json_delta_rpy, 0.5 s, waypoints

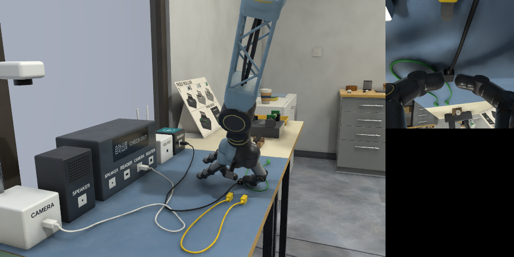R 566 -287 16, -5 -54 -84, 94 -31 14, 14, tips 0 -20 158, 30 119 162, 0 18 160, -30 123 159. Camera 603 678 382, 11 -97 -21, -99 -11 -1

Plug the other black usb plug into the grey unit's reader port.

{"arm": {"position": {"x": 0.2, "y": 0.1, "z": -2.6}, "grip": 0.10, "thumb": {"thumb_x": 0.0, "thumb_y": 0.2, "thumb_z": 0.4}, "index": {"index_x": 0.0, "index_y": 6.6, "index_z": -5.6}, "middle": {"middle_x": 0.0, "middle_y": 0.3, "middle_z": 0.2}, "ring": {"ring_x": 0.0, "ring_y": 2.7, "ring_z": -2.7}}}
